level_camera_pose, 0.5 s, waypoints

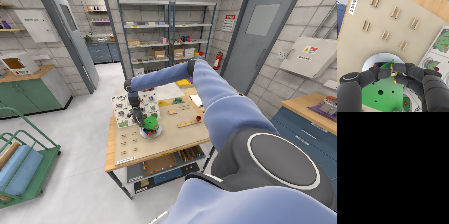R -242 707 663, 0 100 1, -66 0 75, 5, tips 0 -15 158, 15 9 159, -15 16 161. Base. Camera 1696, 0 65 76, 100 0 0
R440677416500600501434500575005t500500500i500500500m500500500 B500500500

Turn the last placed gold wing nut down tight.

R440677416500600500441500581000t500510495i500495497m500483491
